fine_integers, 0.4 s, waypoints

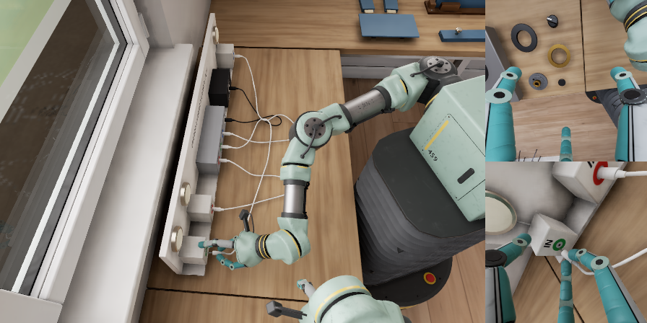R 709 -16 775, 72 -32 -62, -57 24 -79, 46, tips 0 -67 146, 11 6 148, -11 7 148. L 561 244 991, 0 0 -100, 0 -100 0, 142, tips 0 82 147, 71 -41 147, -71 -41 147. Base. Camera 684 254 1690, -11 -50 -86, -96 29 -4
70903,-1571,77464,-13503,20584,-10090,4580,0,-6746,14649,1083,607,14830,-1095,665,14811,56114,24367,99070,31408,7,-27,14210,0,8200,14657,7109,-4104,14653,-7109,-4106,14653,0,0,0

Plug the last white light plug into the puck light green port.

71003,-1821,77533,-13597,21218,-9620,3156,0,-6766,14632,678,476,14658,-708,576,14658,56109,24367,99071,31417,7,-11,14210,0,8202,14656,7109,-4105,14653,-7109,-4106,14653,-26,-51,-5
